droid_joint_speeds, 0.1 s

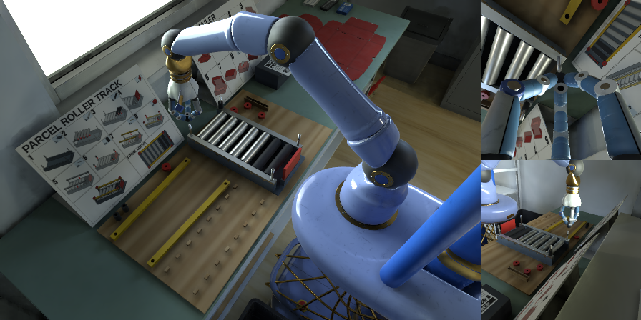R joints -2 47 1 69 -1 63 -1, 642 29 164, 2 0 -100, 100 8 2, 12, tips 0 -14 146, 12 6 146, -13 7 146. Torso joints 520. Base. Camera 78 549 900, 35 -50 -79, -82 -57 0

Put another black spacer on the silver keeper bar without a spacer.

[0.02, 0.01, 0.00, -0.02, 0.00, 0.01, -0.02, 1.00, 0.000, 0.000, 0.000, 0.000, 0.000, 0.000, 0.000, 0.000, 0.000, 0.000, 0.000, 0.000, 0.00]
